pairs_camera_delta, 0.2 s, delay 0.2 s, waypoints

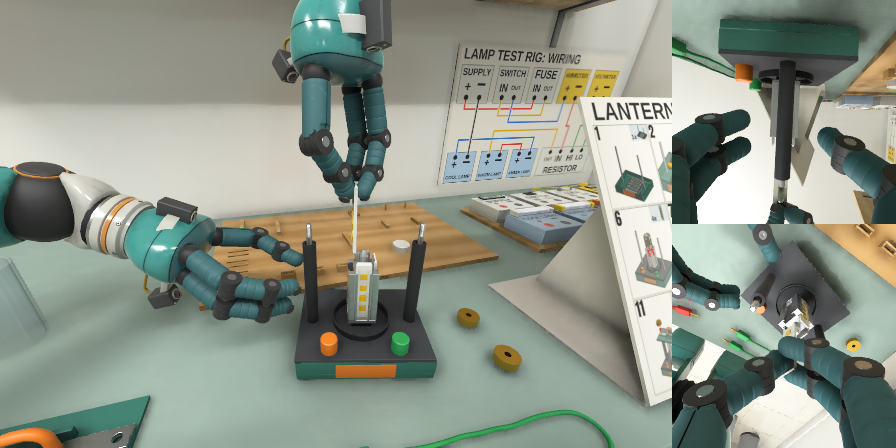R 12 -37 249, 9 96 25, 64 -25 72, 0, tips 0 -4 145, 12 4 145, -12 6 146. L -53 53 285, 94 31 14, 0 -41 91, 50, tips 0 34 146, 12 -33 147, -12 -33 147. Base. Head -16 24. Camera 1078, 0 -91 -41

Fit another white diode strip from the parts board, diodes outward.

R: position x=+0 y=+1 z=+0 thumb thumb_x=+0 thumb_y=+6 thumb_z=-3 index index_x=+0 index_y=-4 index_z=-1 middle middle_x=+0 middle_y=-8 middle_z=-4 | L: position x=-1 y=+2 z=+0 rotation rx=+0.4 ry=-0.5 rz=+0.0 grip=+1 thumb thumb_x=+0 thumb_y=+0 thumb_z=+0 index index_x=+0 index_y=+0 index_z=+0 middle middle_x=+0 middle_y=-1 middle_z=+0 | head pan=+0.1 tilt=+0.0
